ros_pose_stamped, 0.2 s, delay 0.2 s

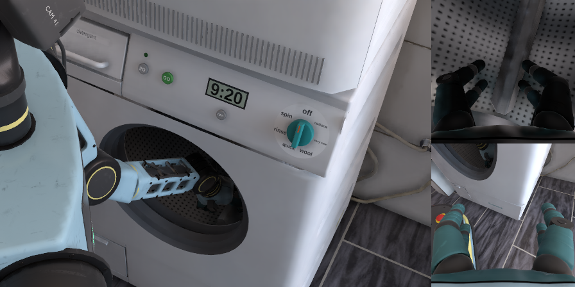R 379 -65 428, 23 83 -51, 95 -30 -5, 112, tips 19 -66 131, 19 66 131, -19 66 131, -19 -66 131. L 475 380 275, 44 26 -86, 84 -45 30, 54, tips 19 35 131, 19 -35 131, -19 -35 131, -19 34 131. Camera 100 -496 1420, 25 66 -71, 95 -30 6
right_pose: {position: {x: 0.3789, y: -0.0653, z: 0.4277}, orientation: {x: -0.707, y: -0.503, z: -0.386, w: 0.312}}
right_gripper: {position: 0.1117}
right_thumb: {thumb_x: 0.0186, thumb_y: -0.0658, thumb_z: 0.1312}
right_index: {index_x: 0.0186, index_y: 0.0657, index_z: 0.1312}
right_middle: {middle_x: -0.0186, middle_y: 0.0657, middle_z: 0.1312}
right_ring: {ring_x: -0.0186, ring_y: -0.0657, ring_z: 0.1312}
left_pose: {position: {x: 0.4748, y: 0.3804, z: 0.2748}, orientation: {x: 0.809, y: 0.525, z: 0.263, w: 0.012}}
left_gripper: {position: 0.0538}
left_thumb: {thumb_x: 0.0187, thumb_y: 0.0354, thumb_z: 0.1309}
left_index: {index_x: 0.0186, index_y: -0.0346, index_z: 0.1312}
left_middle: {middle_x: -0.0186, middle_y: -0.0346, middle_z: 0.1312}
left_ring: {ring_x: -0.0186, ring_y: 0.0340, ring_z: 0.1314}

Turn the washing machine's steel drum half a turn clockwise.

right_pose: {position: {x: 0.3790, y: -0.0652, z: 0.4277}, orientation: {x: -0.707, y: -0.503, z: -0.386, w: 0.312}}
left_pose: {position: {x: 0.4265, y: 0.4282, z: 0.2679}, orientation: {x: 0.851, y: 0.461, z: 0.205, w: -0.145}}
left_gripper: {position: 0.0542}
left_thumb: {thumb_x: 0.0186, thumb_y: 0.0349, thumb_z: 0.1310}
left_index: {index_x: 0.0186, index_y: -0.0355, index_z: 0.1311}
left_middle: {middle_x: -0.0186, middle_y: -0.0355, middle_z: 0.1311}
left_ring: {ring_x: -0.0186, ring_y: 0.0304, ring_z: 0.1312}
